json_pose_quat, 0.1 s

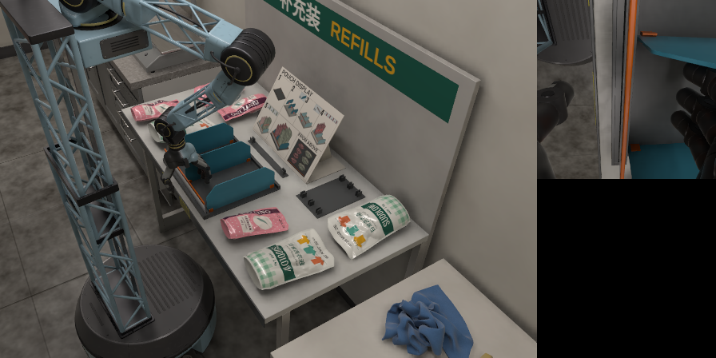R 228 -115 59, 11 0 -99, 99 -9 11, 108, tips 0 -67 176, 30 64 178, 0 64 178, -30 64 178. Camera -361 -1431 1301, 44 61 -66, 81 -59 0
{"arm": {"position": [0.228, -0.115, 0.059], "rotation": [0.040, 0.735, 0.675, 0.040], "gripper": 0.108, "thumb": [0.000, -0.067, 0.176], "index": [0.030, 0.064, 0.178], "middle": [0.000, 0.064, 0.178], "ring": [-0.030, 0.064, 0.178]}}

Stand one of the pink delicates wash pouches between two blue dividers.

{"arm": {"gripper": 0.130, "thumb": [0.000, -0.080, 0.176], "index": [0.030, 0.075, 0.178], "middle": [0.000, 0.075, 0.178], "ring": [-0.030, 0.075, 0.178]}}
